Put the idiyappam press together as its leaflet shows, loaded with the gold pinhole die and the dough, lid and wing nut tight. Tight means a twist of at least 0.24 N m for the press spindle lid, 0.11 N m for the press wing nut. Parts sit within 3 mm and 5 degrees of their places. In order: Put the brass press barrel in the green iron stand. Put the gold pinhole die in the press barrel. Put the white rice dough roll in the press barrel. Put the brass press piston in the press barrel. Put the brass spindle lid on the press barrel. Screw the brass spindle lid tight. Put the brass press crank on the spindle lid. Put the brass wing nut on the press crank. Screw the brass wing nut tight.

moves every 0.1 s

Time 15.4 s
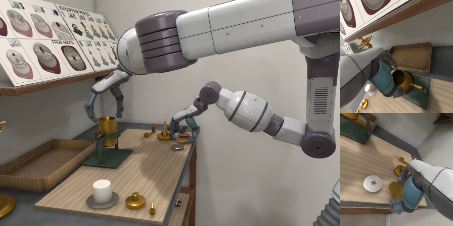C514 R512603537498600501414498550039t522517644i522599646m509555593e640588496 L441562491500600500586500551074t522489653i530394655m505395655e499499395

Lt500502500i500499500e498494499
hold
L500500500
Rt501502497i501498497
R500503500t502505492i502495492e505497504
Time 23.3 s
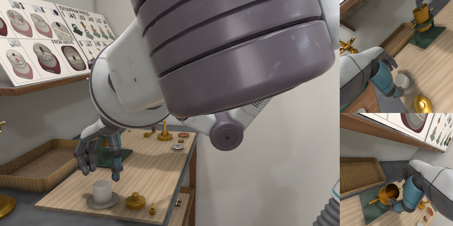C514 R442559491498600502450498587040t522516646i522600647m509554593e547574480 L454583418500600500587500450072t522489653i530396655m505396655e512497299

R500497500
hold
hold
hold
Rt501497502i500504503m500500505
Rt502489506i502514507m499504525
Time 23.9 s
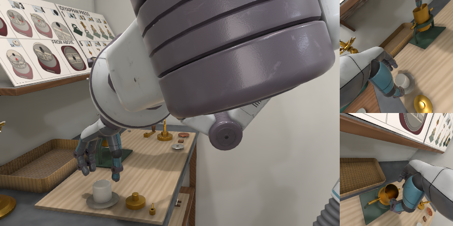C514 R442559491499600502450498587044t522514647i522603649m509554596e547574480 L454583418500600500587500450072t522489653i530396655m505396655e512497299

Rt500479507i505523507m497530551
Rt495477504i506520503m497559552
Rt498483501i506510501m499569533
Rt502491499i504507499
Rt502496499m500522501
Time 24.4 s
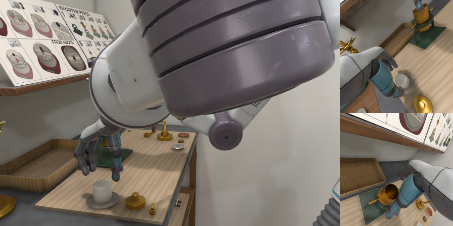C514 R442559491499600502450498587119t522488652i530628654m506626655e547574480 L454583418500600500587500450072t522489653i530396655m505396655e512497299

hold
hold
L501511500500501500500m500501500
L501521501t500496500i500504500m500504500
L501525500500501500500t500495500i500505500m500505500
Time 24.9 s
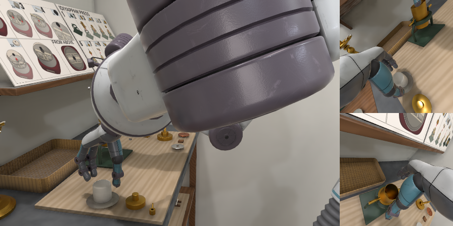C514 R442559491499600502450498587119t521486652i530630654m506630655e547574480 L455589419500600500586500450068t522487653i530398655m505398655e513500300

L499519500i500505500m500505500e501509503
L500511500t500496500i500504500m500504500e500503502
Lt500498500i500502500m500501500
Lt500495500i500504500m500502500
Lt499499500i500501500m500501500
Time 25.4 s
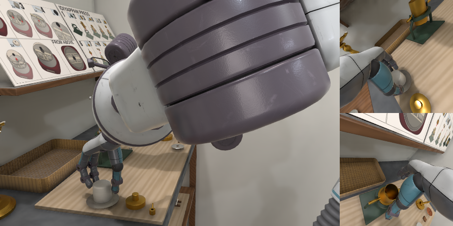C514 R442559491499600502450498587119t521486652i530630654m506630655e547574480 L455593419500600500586500449057t522481653i530404655m506403655e513502301

Rt500507502i500498501m500499500 Lt500498500i500502500m500502500
Rt500509501i500495501m500496499 Li500502500
Rt500508501i500496501m500496500 Lt500496500i500505500m500505500
Rt500504500i500495500m500495500 Lt500493500i500508500m500508500
Ri500495500m500495500 Lt500490500i500510500m500510500
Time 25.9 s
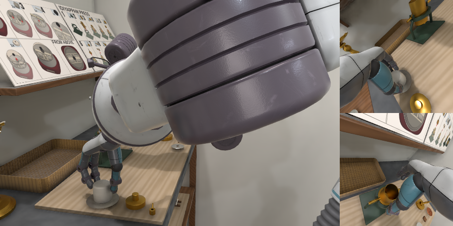C514 R442559491499600502450498587108t521496653i530623655m506624655e547574480 L455593419500600500586500449046t522476653i530410655m506410655e513502301

Rm500495500 Lt500489500i500511500m500511500
Rt500503500i500499500m500499500 Lt500500499i500501500m500501500
Rt500500501m500498500 Lt500496499i500502499m500501499
Rt500499500m500499500 Lt500491498i500504498
Rt500499500 Lt500488498i500506498m500503498
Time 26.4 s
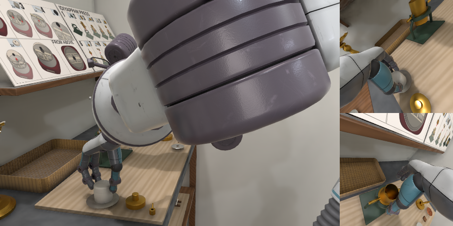C514 R442559491499600502450498587104t521496654i530621655m506621654e547574480 L455593418500600500586500449042t521475653i530413655m505412655e513502301

R501501502
R507503508 L499499500t501489498i499507499m501505499
R516507515 L500496500
R525511524 L500486500500501500500
R531514531 L500474500500503500500
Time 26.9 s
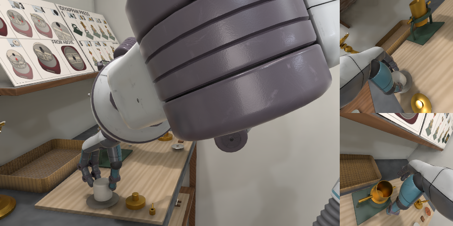C514 R449562499499600502450498587104t521496653i530621655m506620654e553577483 L454589418500600500586500448041t522474653i530413655m506412655e513501300

R535515535 L500460502500505500500e497473494
R537515536 L501452506500506500500e495467497
R538516536500500499500 L498449516500508500500e491466505
R537516537 L496451526500510499500e488469514
R537518537 L494461537500517499500e483472525
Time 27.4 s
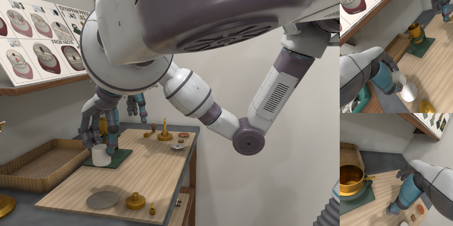C514 R468570518499600502450498587104t521496653i530621655m506620654e572584493 L454566426500600500577500436041t522474653i530413655m506412655e510486301

R537517537499500499500 L492470545500523500500e481475533
R538518536 L491479551500524500500e479482541
R537516537 L490481554500522500500e480487545
R538517537 L492484555500520499500e481494548
R537516537 L491483555501520500500e484499549
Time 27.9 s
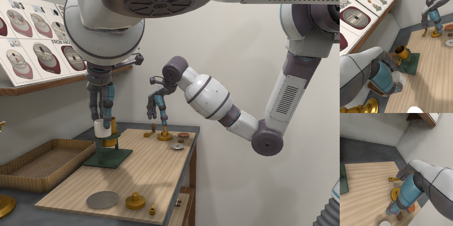C514 R487579537500600501450499587104t521496653i530621655m506620654e594588502 L449555453500600500546499411041t522474653i530413655m506412655e499478322

R537516536 L491483555501520500500e486504551
R537516535 L491483554501520500500e489508553
R535516533 L492484555500520500500e491512557
R530513531 L491484554500520501500e494512559
R523511524 L493490548501519501500e496512557
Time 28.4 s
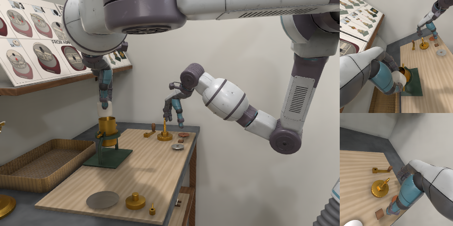C514 R504587554500600501450499587104t521496653i530621655m506620654e614588506 L444547481501600500511500401041t522474653i530413655m506412655e493482350

R517508517499500500500 L493495540501516501500
R509503508 L496505525500510501500
L498514512
R500499499 L499512503
L500505499
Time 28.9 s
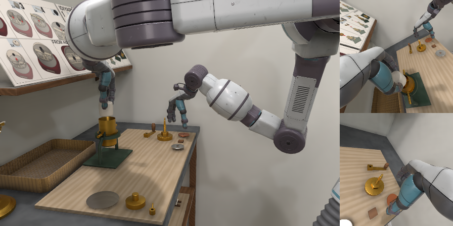C514 R507588558500600500450500587104t521496653i530621655m506620654e618588507 L442551490500600500499500400041t522474653i530413655m506412655e493488366

hold
hold
L500506502
L500512503
L500515503
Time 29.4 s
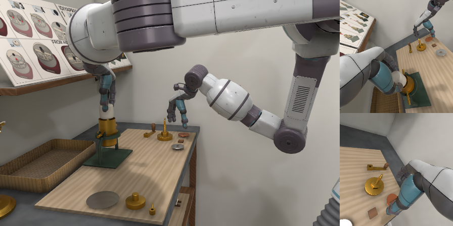C514 R508588558500600500450500587104t521496653i530621655m506620654e619588507 L442554491500600500499500400041t522474653i530413655m506412655e493489367

L500513501
L501513501e501505501
L501513500e500505501
L501512500e501505501
L500511500e501506501
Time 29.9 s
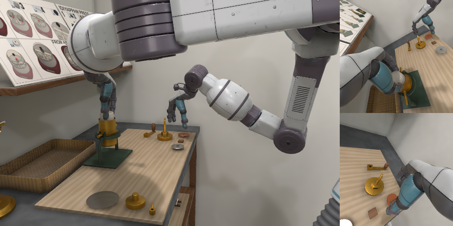C514 R507588558500600500450500587104t521496653i530621655m506620654e618588507 L442561491500600500499500400041t522474653i530413655m506412655e493493367

L500506501e501503501
Le500502500
hold
hold
L500501499t501492499i500505499m500503499
L500502499t500497500i500502500m500501500
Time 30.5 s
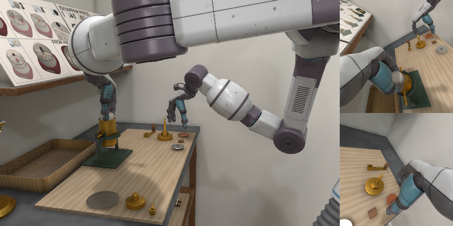C514 R507588558500600500450500587104t521496653i530621655m506620654e618588507 L442561491499600500499500400041t522474653i530414655m506412655e494493368

Lt500501500i500499500m500499500
L500501500
Li500499500m500499500
L500498500t500501500i500498500m500498500
L500489499500499499500t500503500i500496500m500496500
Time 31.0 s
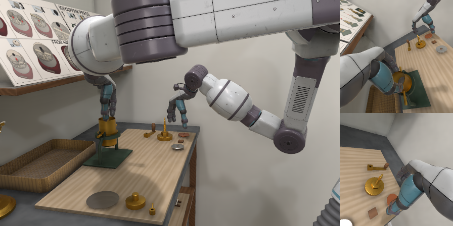C514 R507588558500600500450500587104t521496653i530621655m506620654e618588507 L442561491500600500499500400043t522475653i530412655m506411654e494493367

L502480495t500507500i500492500m500491500
L507481483500496500500t500509500i500489500m500490500e497483475
L513489469500493500500e498482457
L518500458500491500500t500503500
L520508453500491500500
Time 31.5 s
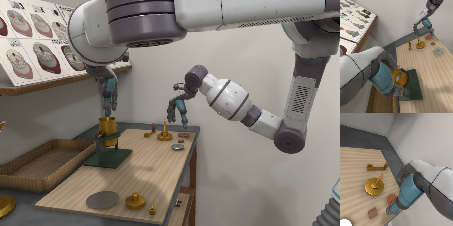C514 R507588558500600500450500587104t521496653i530621655m506620654e618588507 L447555480499600500508500400064t521484653i530400655m506400654e493486352

L521513452500492499500e506495445
L520513453500492499500e508494448
L520513454500491499500e511494450
L521513453500491499500e513496451
R500500500 L522513452500492499500e515497452
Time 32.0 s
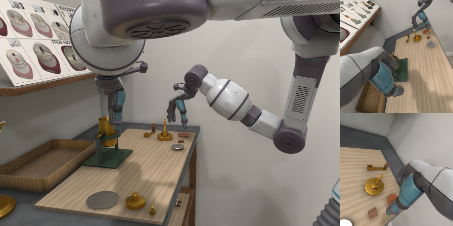C514 R507588558500600500450500587104t521496653i530621655m506620654e618588507 L458562456499600500524501403064t521484653i530400655m506400654e498483325

L522513453500492499500
L521512454500491499500
L521513454499491499500
L521515454499492499500e523504457
L521514454499492500500e525504458
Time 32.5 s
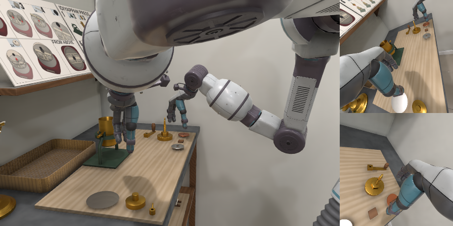C514 R507588558500600500450500587104t521496653i530621655m506620654e618588507 L470569432500600500539500408064t521484653i530400655m506400654e509485301

L519517456500491500500e526508461
L518525459500491499500
L513533470500494499500
L508535482
L504532492
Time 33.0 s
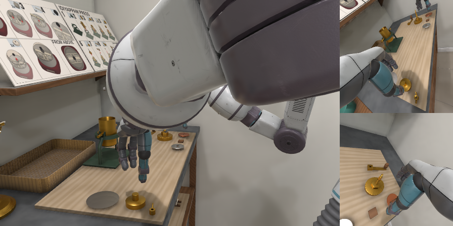C514 R508588557500600500450500587104t521496653i530621655m506620654e618588507 L478582414500600501550501413064t521484653i530400655m506400654e521493286

L501523498499500500500
L500512500
hold
hold
L500500500
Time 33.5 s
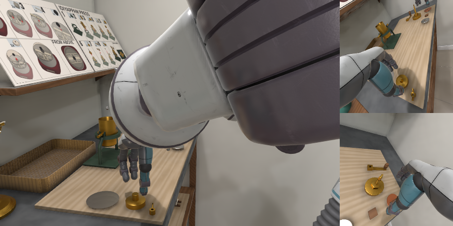C514 R507588558500600500450500587104t521496653i530621655m506620654e618588507 L479588413500600500550500413064t521484653i530400655m506400654e522497286

L500502500t500497500i500502500m500502500
L499511500t500493500i500505500m500505500e498503503
L498520500t500490500i500509500m500508500e498508505
L498522500t500489500i500510500m500510500
L499517500t500490500i500511500m500511500
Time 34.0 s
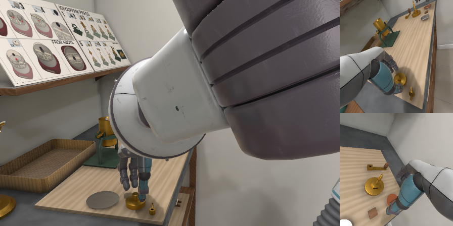C514 R507588558500600500450500587104t521496653i530621655m506620654e618588507 L478595413500600500550500413046t522475653i530408655m506408654e521500288

L499510499t500491500i500511500m500511500
Lt500492500i500506500m500505500
Lt500497500i500504500m500505500
Lt500501500m500501500
Lt500498499i500505499m500502499
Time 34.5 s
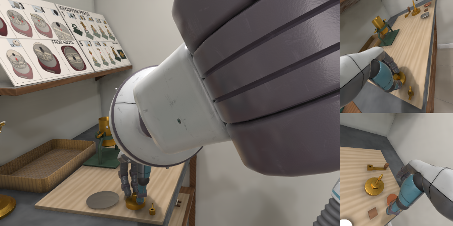C514 R507588558500600500450500587104t521496653i530621655m506620654e618588507 L478597413500600500550500413027t522467653i530419655m506419654e521501288

Lt500498500i500504500m500502500
Lt500496500i500506500m500505500
Lt500497500
Lt500496500i500506500m500505500
Lt499496500i500506500m500505500
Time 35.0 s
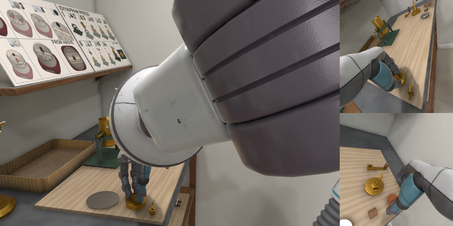C514 R507588558500600500450500587104t521496653i530621655m506620654e618588507 L478597413500600500550500413015t522461653i530427655m506425654e521501288

Lt499496500i500501499m500505500
Lt500496500m500505500
Lt500501500i500498500m500505500
Lt500498500i500501500m500500499
Lt501491498i500506499m500502499
Lt501485496i500509497m500503498
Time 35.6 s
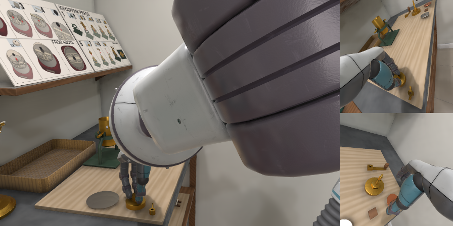C514 R507588558500600500450500587104t521496653i530621655m506620654e618588507 L478597413500600500550500413010t522459653i530428654m506429654e521501288

Lt501489497i500506498m500503499
L500499501t501489496i500507497m500504498
L500496501
L499488503
L497479506500501500500i499506498m501504498
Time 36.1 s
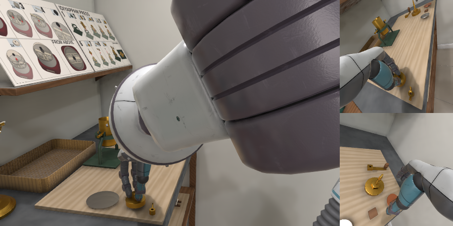C514 R507588558500600500450500587104t521496653i530621655m506620654e618588507 L478595414500600500550500413007t522457652i530430654m505429654e521500288

L492475519500504500500t501489497
L486474532500507500500e476479527
L482474541500508500500t501487496i499508497m500505497e471478536
L480472544500508500500t501485495i499509497m500506497e472478539
L481472544500508500500i500510497e475481540
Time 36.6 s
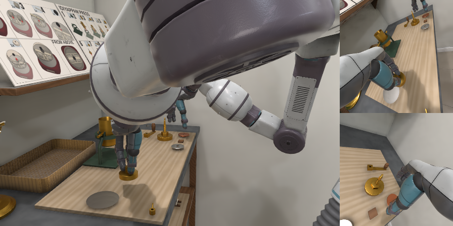C514 R507588558500600500450500587104t521496653i530621655m506620654e618588507 L471582429500600500540500408006t521456652i530430654m505429654e510491301

L480470543500508500500t501485495e478482540
L481472542500508500500e480486540
L481473543500508500500e482489540
L480473543500508500500e484492540
L480472543501508501500e486493540
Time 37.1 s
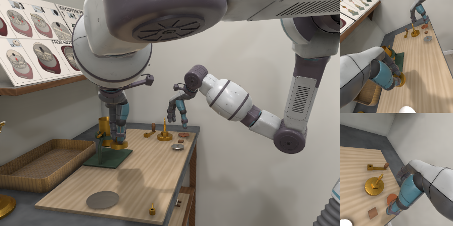C514 R507588558500600500450500587104t521496653i530621655m506620654e618588507 L460568451500600500526500403006t521456652i531431654m505429654e499484322

L481474542501508501500e488497541
L482473542501508501500e490498542
L481472542500508501500e491498545
L481474543500508500500e492499548
L481475543500508500500e493499550
